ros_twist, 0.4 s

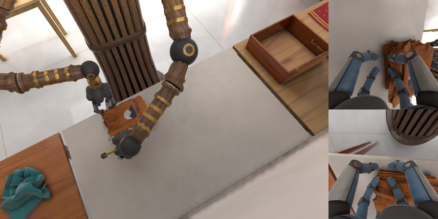R 316 -203 833, 8 -13 -99, 60 80 -5, 46, tips 0 -32 179, 32 0 179, -2 34 179, -33 1 179. L 565 -156 828, -40 -18 -90, -54 -74 39, 45, tips 0 33 179, 32 0 179, 0 -32 179, -35 1 180. Base. Camera 944 -10 1855, -42 9 -90, 36 93 -7

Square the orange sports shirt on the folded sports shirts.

right_twist: {linear: {x: -0.013, y: -0.003, z: 0.024}, angular: {x: -0.02, y: 0.08, z: -0.01}}
right_gripper: {position: 0.054}
right_thumb: {thumb_x: 0.000, thumb_y: 0.000, thumb_z: 0.000}
right_index: {index_x: 0.000, index_y: 0.000, index_z: 0.000}
right_middle: {middle_x: 0.007, middle_y: -0.003, middle_z: -0.002}
right_ring: {ring_x: 0.001, ring_y: -0.005, ring_z: -0.001}
left_twist: {linear: {x: 0.012, y: 0.002, z: 0.032}, angular: {x: 0.00, y: 0.00, z: 0.00}}
left_gripper: {position: 0.045}
left_thumb: {thumb_x: 0.000, thumb_y: 0.000, thumb_z: 0.000}
left_index: {index_x: 0.000, index_y: 0.000, index_z: 0.000}
left_middle: {middle_x: 0.000, middle_y: 0.000, middle_z: 0.000}
left_ring: {ring_x: 0.004, ring_y: -0.004, ring_z: -0.002}
cmd_vel: {linear: {x: 0.000, y: 0.000}, angular: {z: 0.000}}
